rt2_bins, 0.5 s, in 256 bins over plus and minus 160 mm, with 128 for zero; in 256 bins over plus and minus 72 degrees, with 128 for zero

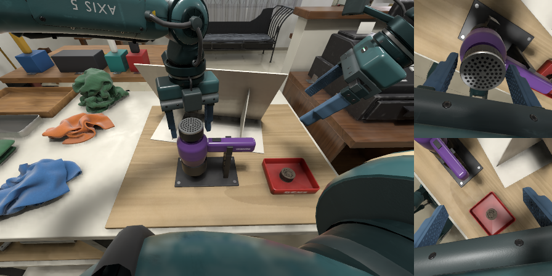R 293 -339 268, 39 32 -86, 65 -76 0, 110. L 385 -106 201, 0 1 -100, -9 -100 -1, 70. Base. Camera 105 -31 451, 66 -27 -70, -38 -93 0

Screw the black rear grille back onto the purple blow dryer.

0 128 128 128 128 128 128 1 128 128 128 128 128 129 197 128 128 128
